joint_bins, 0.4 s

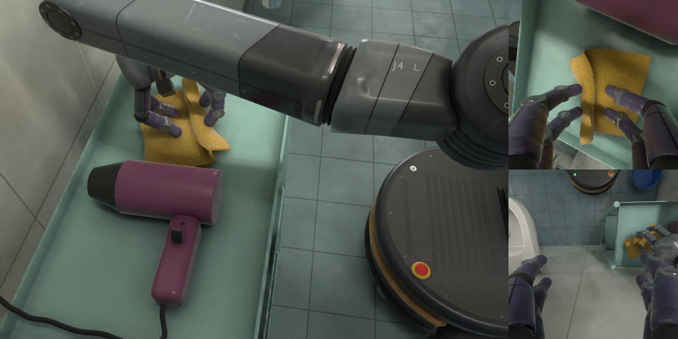R joints 109 13 -94 66 107 -98 -37, 731 -10 1101, 0 0 -100, 0 100 0, 151, tips 22 -87 176, 22 87 176, -22 87 176, -22 -87 176. L joints 68 32 -59 53 -109 102 39, 717 225 833, -18 -7 -98, 91 38 -20, 37, tips 22 28 176, 22 -28 176, -22 -28 176, -22 27 176. Torso joints 570. Camera 538 698 1356, 9 -58 -81, -99 -15 -1

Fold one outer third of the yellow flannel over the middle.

128 128 128 128 128 128 128 255 128 128 128 128 128 128 128 128 128 128 128 128 127 133 127 140 124 121 133 81 128 132 128 128 123 128 128 124 128 128 132 128 128
